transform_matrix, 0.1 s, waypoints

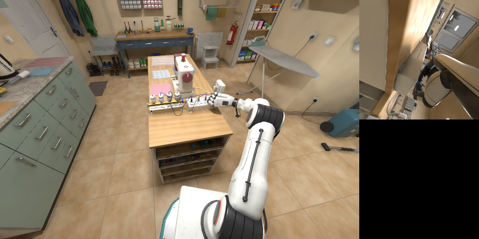R 873 26 73, 88 42 -22, -42 91 3, 0, tips 23 53 155, 26 78 158, 10 64 89, -14 61 80, -31 60 72. Camera 19 168 686, 67 11 -74, 16 -99 0
matrix: -0.218 -0.420 0.881 0.873 -0.066 0.907 0.416 0.026 -0.974 0.033 -0.225 0.073; gripper: 0.000; thumb: 0.023 0.053 0.155; index: 0.026 0.078 0.158; middle: 0.010 0.064 0.089; ring: -0.014 0.061 0.080; little: -0.031 0.060 0.072

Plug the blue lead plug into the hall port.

matrix: -0.230 -0.409 0.883 0.873 -0.059 0.912 0.407 0.026 -0.971 0.042 -0.234 0.065; thumb: 0.028 0.073 0.144; index: 0.031 0.057 0.144; ring: -0.015 0.061 0.080
